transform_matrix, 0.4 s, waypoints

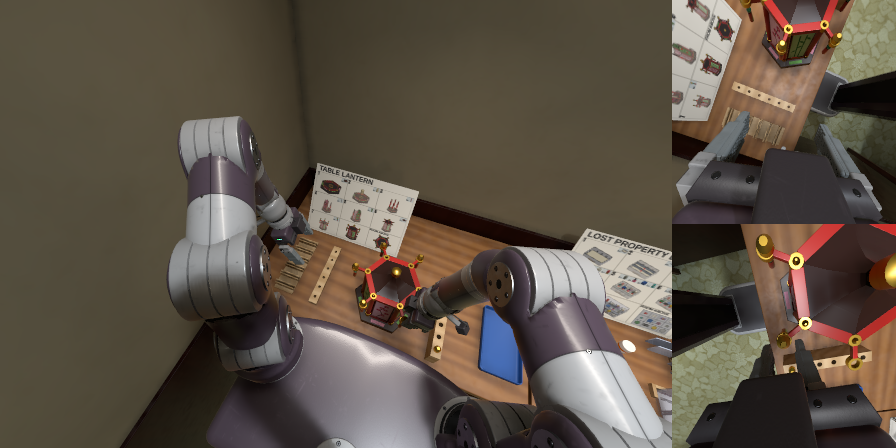R 298 -73 1042, 0 17 -99, 100 1 0, 32. L 347 280 1131, 7 -35 -93, -98 -21 0, 94. Base. Camera 9 30 1815, 53 23 -81, 39 -92 0
right matrix: -0.006 1.000 0.004 0.298 0.985 0.005 0.172 -0.073 0.172 0.005 -0.985 1.042; gripper: 0.032
left matrix: 0.196 -0.978 0.075 0.347 -0.913 -0.210 -0.351 0.280 0.359 0.000 -0.933 1.131; gripper: 0.094
base: 0.000 0.000 0.000

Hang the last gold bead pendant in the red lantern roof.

right matrix: -0.008 1.000 0.000 0.298 0.985 0.008 0.175 -0.160 0.175 0.001 -0.985 1.051
left matrix: 0.196 -0.978 0.075 0.347 -0.913 -0.210 -0.350 0.280 0.358 0.000 -0.934 1.131
